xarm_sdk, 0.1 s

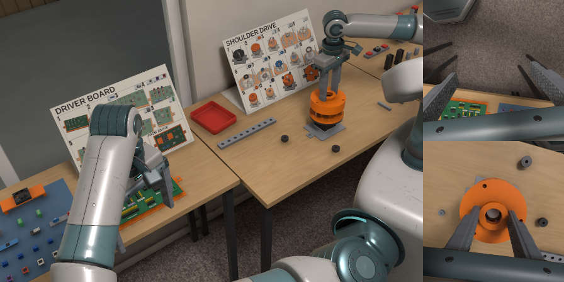R 469 -497 157, -4 1 -100, 21 98 0, 49. L 447 364 358, 0 0 -100, 0 100 0, 128. Base. Camera -40 654 1046, 51 -54 -66, -77 -63 -8
right.set_servo_cartesian([468.7, -496.8, 156.6, -179.9, -2.1, 168.1])
right.set_gripper_position(323)
left.set_servo_cartesian([446.6, 363.5, 358.2, 179.9, -0.1, -179.9])
left.set_gripper_position(850)
base.move(0.0, 0.0, 0.0)

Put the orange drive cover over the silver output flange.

right.set_servo_cartesian([468.2, -496.6, 150.7, -180.0, -2.0, 168.2])
right.set_gripper_position(257)
left.set_servo_cartesian([446.6, 363.8, 358.1, 179.9, -0.1, -179.9])
